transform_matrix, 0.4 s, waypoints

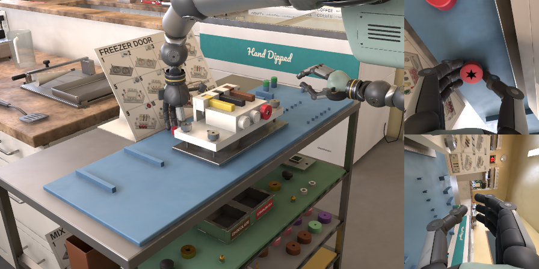R 420 -284 130, 100 0 0, 0 0 100, 15, tips 0 -17 145, 23 15 147, 0 16 147, -23 14 146. L 649 67 31, 5 -2 -100, -86 50 -5, 39, tips 0 29 144, 23 -25 146, 0 -28 146, -23 -24 146. Base. Camera -230 930 566, 61 -67 -42, -75 -66 -4
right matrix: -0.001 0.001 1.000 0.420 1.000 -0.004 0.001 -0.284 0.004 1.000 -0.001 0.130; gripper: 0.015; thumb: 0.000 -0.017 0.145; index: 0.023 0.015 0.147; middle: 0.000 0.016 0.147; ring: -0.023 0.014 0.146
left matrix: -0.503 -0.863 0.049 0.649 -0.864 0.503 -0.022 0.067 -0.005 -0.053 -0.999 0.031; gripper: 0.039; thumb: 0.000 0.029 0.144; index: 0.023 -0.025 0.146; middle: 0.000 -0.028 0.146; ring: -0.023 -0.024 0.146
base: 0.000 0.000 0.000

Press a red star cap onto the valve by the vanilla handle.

right matrix: -0.001 0.001 1.000 0.420 1.000 -0.002 0.001 -0.284 0.002 1.000 -0.001 0.130; ring: -0.023 0.015 0.146
left matrix: -0.502 -0.863 0.053 0.650 -0.865 0.502 -0.025 0.067 -0.005 -0.058 -0.998 0.048; gripper: 0.024; thumb: 0.000 0.021 0.143; index: 0.023 -0.023 0.146; middle: 0.000 -0.020 0.145; ring: -0.023 -0.022 0.145
